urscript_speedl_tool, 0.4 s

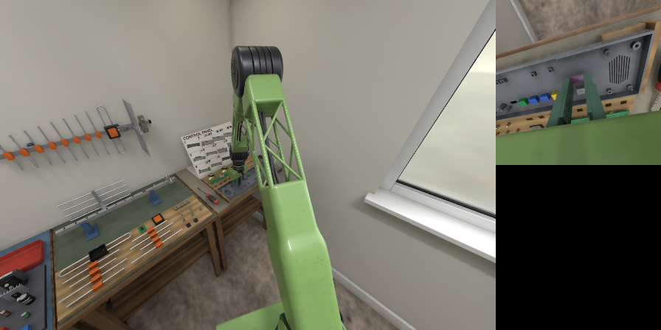R -63 679 774, -5 100 4, -70 -1 -71, 20. Base. Camera 701, 0 56 83, 100 0 0

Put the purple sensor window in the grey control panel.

speedl(in_tool([0.004, -0.001, 0.008, 0.00, 0.66, 0.00]), a=5)
rq_move(225)
set_base([0.000, 0.000, 0.000])
